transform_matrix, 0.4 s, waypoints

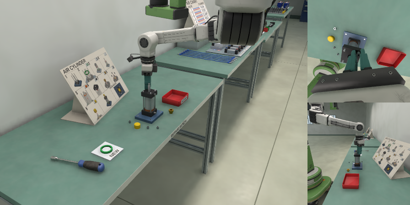R 861 -143 158, 0 0 -100, 67 -74 0, 14. Base. Camera -52 676 684, 65 -61 -45, -68 -73 1
matrix: 0.743 0.669 0.003 0.861 0.669 -0.743 0.000 -0.143 0.002 0.003 -1.000 0.158; gripper: 0.014
base: 0.000 0.000 0.000

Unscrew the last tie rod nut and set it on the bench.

matrix: 0.988 -0.152 0.002 0.861 -0.152 -0.988 -0.001 -0.143 0.002 0.001 -1.000 0.158
